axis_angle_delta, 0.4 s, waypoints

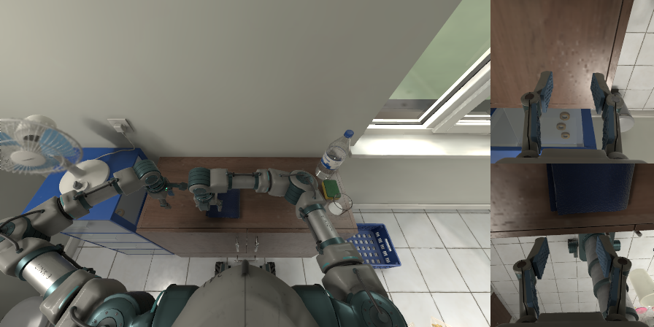R 362 141 944, 1 0 -100, -2 -100 0, 60. L 404 323 922, 0 0 -100, -100 3 0, 48. Base. Head 0 55. Camera 81 5 1657, 57 0 -82, 0 -100 0

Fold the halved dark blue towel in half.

right position: -0.7 -0.2 0.3; rotation: -0.43 0.90 -0.04 0.5
left position: 0.0 0.0 0.0; gripper: 4.7
base: 0.0 0.0 0.0
head: 0.1 0.0
